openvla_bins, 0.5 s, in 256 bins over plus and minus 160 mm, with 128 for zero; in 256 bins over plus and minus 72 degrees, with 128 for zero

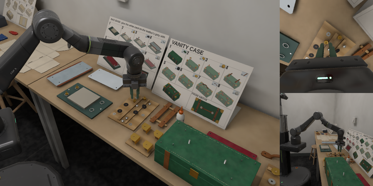R -25 14 1215, 0 77 64, 100 -4 5, 16. Base. Camera 834, 0 -77 -64

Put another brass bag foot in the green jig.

127 133 133 128 128 128 38 128 128 128
